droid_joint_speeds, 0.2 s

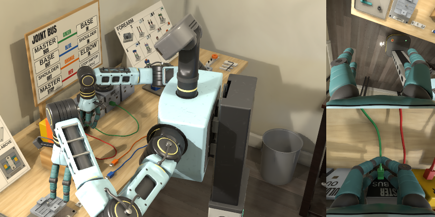R joints 47 46 -47 91 62 -98 -43, 504 -278 52, 0 1 -100, 26 96 0, 0, tips 19 -4 131, 19 6 132, -19 13 131, -19 -13 131. L joints 114 88 -79 130 -65 116 -43, 303 330 312, 0 0 -100, 0 -100 0, 112, tips 19 66 131, 19 -66 131, -19 -66 131, -19 66 131. Torso joints 681. Base. Camera -185 1251 1221, 20 -81 -55, -97 -25 2

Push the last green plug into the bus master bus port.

[0.00, 0.00, 0.00, 0.00, 0.00, 0.00, 0.00, 0.83, -0.001, -0.113, 0.028, 0.000, 0.159, 0.053, 0.000, 0.136, 0.050, 0.000, -0.131, 0.045, 0.00, 0.00, 0.00, 0.00, 0.00, 0.00, 0.00, 0.00, 0.000, 0.000, 0.000, 0.000, 0.000, 0.000, 0.000, 0.000, 0.000, 0.000, 0.000, 0.000, 0.000, 0.000, 0.000, 0.00]
